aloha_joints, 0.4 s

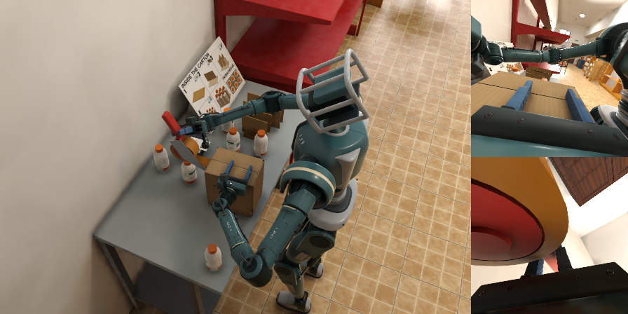R joints 64 9 -72 59 21 42 -101, 594 125 1206, 21 85 48, -89 -4 46, 22. L joints 30 74 -55 123 -13 41 -107, 333 111 1105, 5 -100 -1, -100 -5 0, 66. Torso joints 483. Base. Camera -60 1055 2432, 25 -57 -78, -92 -39 -1
[0.528, 1.285, -0.965, 2.153, -0.231, 0.717, -1.861, 0.60, 1.115, 0.152, -1.251, 1.027, 0.359, 0.728, -1.757, 0.20, 0.483, 0.000, 0.000, 0.000]

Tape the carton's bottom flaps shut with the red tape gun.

[0.518, 1.280, -0.970, 2.145, -0.233, 0.718, -1.875, 0.60, 1.126, 0.167, -1.244, 1.075, 0.370, 0.679, -1.734, 0.00, 0.482, 0.000, 0.000, 0.000]
